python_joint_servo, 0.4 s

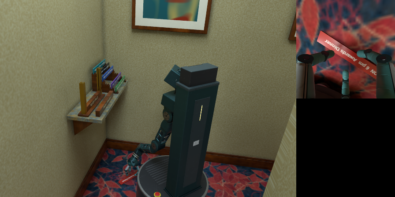R joints -6 14 45 54 -75 63, 381 145 52, -3 19 -98, 18 -96 -20, 67, tips 0 -42 149, 36 21 149, -36 21 149. Torso joints 117. Base. Camera -1032 936 1529, 76 -50 -42, -53 -85 5
arm.servo_j([-0.100, 0.243, 0.789, 0.938, -1.301, 1.091])
arm.gripper.move(0.067)
arm.move_thumb(0.000, -0.042, 0.149)
arm.move_index(0.036, 0.021, 0.149)
arm.move_middle(-0.036, 0.021, 0.149)
torso.move(0.117)
base.move(0.000, 0.000, 0.000)

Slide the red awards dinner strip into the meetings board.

arm.servo_j([-0.130, 0.221, 0.842, 0.912, -1.268, 1.150])
arm.gripper.move(0.066)
